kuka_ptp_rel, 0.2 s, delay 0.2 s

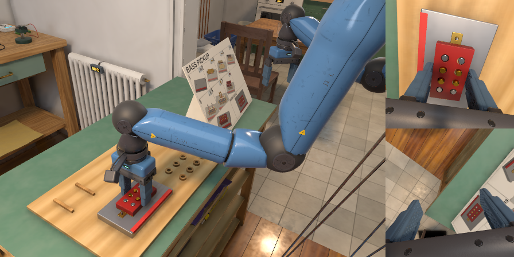R joints -24 30 84 0 -114 24, 552 -5 188, 0 0 -100, 0 100 0, 94. L joints 64 5 97 0 -102 -112, 250 562 56, 0 0 -100, 74 67 0, 53. Torso joints 765. Base. Camera -285 613 598, 79 -28 -54, -30 -95 5

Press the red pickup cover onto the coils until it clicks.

R: PTP_REL {A1 0.07, A2 -0.11, A3 0.21, A4 0.03, A5 -0.06, A6 -0.05}
L: PTP_REL {A1 0.00, A2 -0.11, A3 0.39, A4 0.00, A5 -0.23, A6 0.00}
L: GRIP(42.6)
